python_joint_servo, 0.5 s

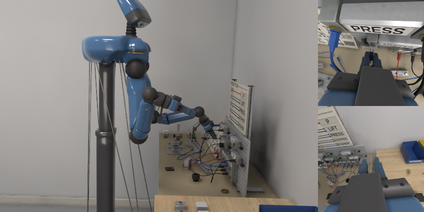R joints 72 9 138 70 -104 -32, 376 -468 497, 92 13 -38, 14 -99 0, 24. L joints -11 9 98 -19 -76 6, 604 187 208, 54 22 -81, 0 -96 -26, 14. Torso joints 820. Base. Camera 225 -1977 785, -1 99 -17, 100 1 3
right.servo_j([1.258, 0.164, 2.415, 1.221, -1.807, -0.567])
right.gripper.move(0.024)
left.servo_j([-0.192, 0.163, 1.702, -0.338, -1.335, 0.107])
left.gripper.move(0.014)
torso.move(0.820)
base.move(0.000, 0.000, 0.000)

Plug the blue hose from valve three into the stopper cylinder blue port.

right.servo_j([1.246, 0.165, 2.411, 1.210, -1.803, -0.568])
left.servo_j([-0.184, 0.205, 1.641, -0.335, -1.315, 0.108])
left.gripper.move(0.000)
base.move(0.000, 0.000, 0.001)
